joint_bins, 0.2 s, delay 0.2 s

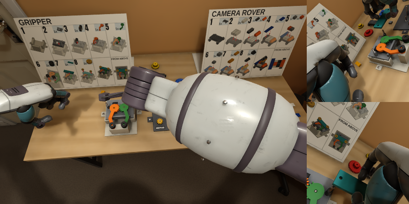R joints -25 129 61 116 67 -60 72, 762 -182 106, 2 0 -100, 100 3 2, 16, tips 24 32 134, 26 81 136, 9 55 79. L joints 143 54 -97 126 76 -63 47, 655 91 150, 1 0 -100, -85 52 -1, 16, tips 24 -32 133, 26 -84 135, 9 -54 93. Torso joints 287. Base. Camera 456 -234 601, 49 1 -87, 3 -100 0

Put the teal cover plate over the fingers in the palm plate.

126 139 131 129 129 125 136 2 128 128 128 128 128 128 128 128 128 128 128 128 128 128 128 128 35 128 128 128 128 128 128 128 128 128 128 128 128 128
